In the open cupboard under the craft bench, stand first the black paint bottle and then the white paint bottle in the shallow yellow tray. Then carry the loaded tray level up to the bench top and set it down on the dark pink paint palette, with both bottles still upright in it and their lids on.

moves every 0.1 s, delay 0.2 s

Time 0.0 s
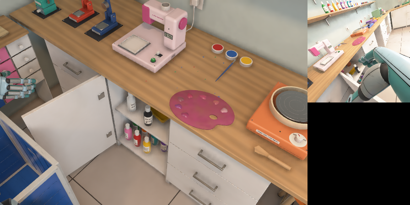C549 R361711470537554576590497457114t518487647i525624648m505625649r485625645l467623622e363631359

hold
R505502500t500503501i500496501m500496500r500496500l500497501
R512506500499499500500t500507501i500493501m500493500r500493500l500495503
R525512501t500510501i500491500m500490500r500490500l500493504
R540519501498498501500t500510500i500491500m500490500r500490500
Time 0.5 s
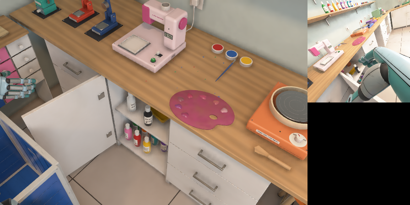C549 R361712470537554576590497457114t518488647i525623649m505624649r485624645l467622623e363631359

R553524502498497501500t500510500i500491500m500490500r500490500l501494503
R562529501497497502500t500510500i500490500m500490500r500490500l500494502
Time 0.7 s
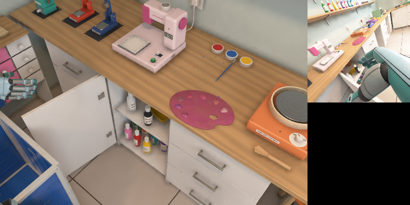C549 R364713470537554576591497458104t518495648i525616650m505617649r485618645l466618625e365631359

R566531501497496501500t500504500i500499500m500499500r500495500l500494502
R567533501496496501500t501517500i500492500m500495500r500495500l500494502
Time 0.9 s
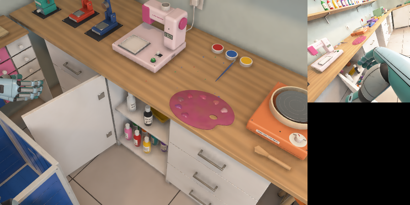C549 R371717470535555576591497459091t518501648i525610649m505611649r485611645l467613627e367631358

R568534501496496501500t500501500i500498500m500497500r500498500
R567536501496497501500t500500499i500497500m500495500r500498500
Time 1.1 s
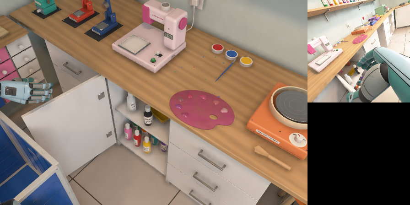C549 R381722471533557575592497461082t518506648i525605649m505606649r485605645l467609629e371631357

R567537501497497502500
R566538502497497502500t500499500
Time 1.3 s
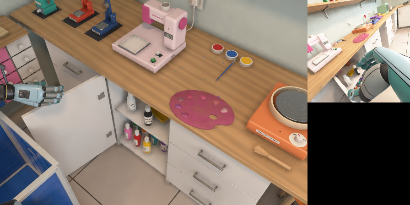C549 R392727472531558575593497464071t518514649i525602650m505604649r485603645l467606630e374631357

R566540502497497501500
R565541502497497501500
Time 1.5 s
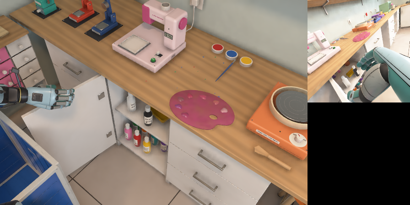C549 R402733472529560575594497465075t518510648i525602650m505602649r485603645l467605630e377632358

R564543502496496501500e520518516
R563544502496496501500
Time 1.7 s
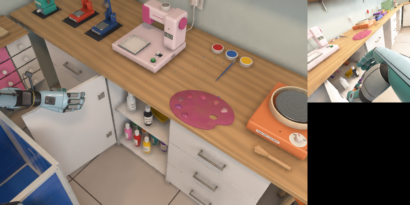C549 R413739473527561574594498467075t518509648i525602650m505602649r485603645l467605630e380634360

R562545502497497501500
R561546502497497501500
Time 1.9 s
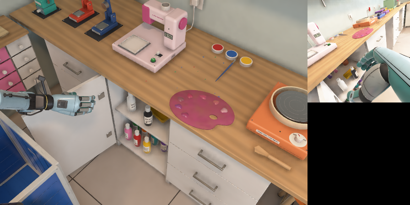C549 R423746473525563573595498470075t518509648i525602650m505602649r485603645l467605630e383636362

R560547503497497501500
R559549503496497502500
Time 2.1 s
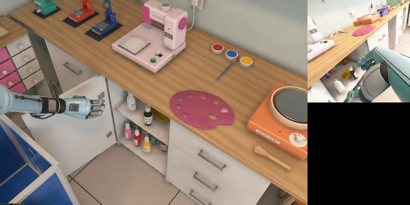C549 R433753474523565573596498472075t518509648i525602650m505602649r485603645l467605630e387639365

R558550504497496502500
R557551504497496501500
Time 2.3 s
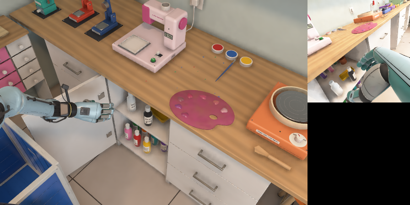C549 R442760474521566572596498474075t518509648i525602650m505602649r485603645l467605630e391643369

R555553504497496501500
R554554504497497501500
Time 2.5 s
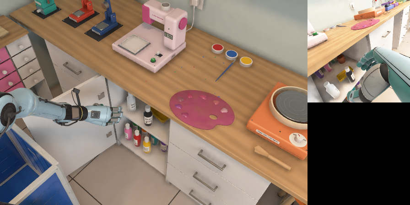C549 R451768475519568571597499476075t518509648i525602650m505602649r485603645l467605630e396648374

R553555504497497501500
R552556504497497501500
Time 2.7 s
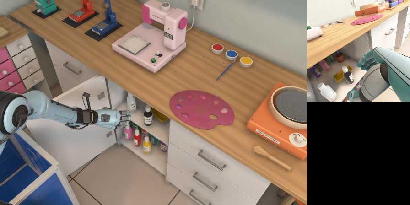C549 R460777476516569570598499478075t518509648i525602650m505602649r485603645l467605630e401653378

R550556505497497501500
R548556505497497501500e535548518
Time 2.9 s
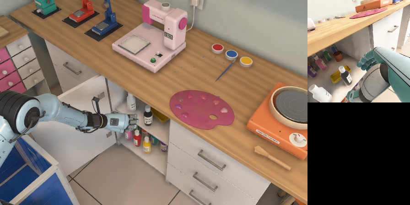C549 R468785477514571569598499480075t518509648i525602650m505602649r485603645l467605630e407659382

R541550504497497501500
R532541503
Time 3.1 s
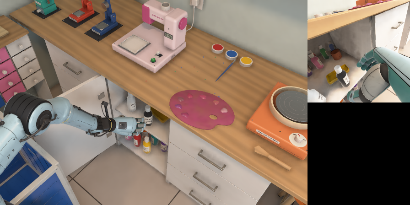C549 R476794478512572568598500482075t518509648i525602650m505602649r485603645l467605630e412666386

R521527502
R512515501499499500500
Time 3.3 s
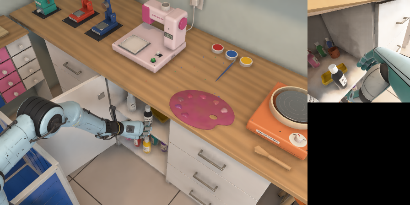C549 R483803479511573567599500484075t518509648i525602650m505602649r485603645l467605630e418673388

R505506501
hold
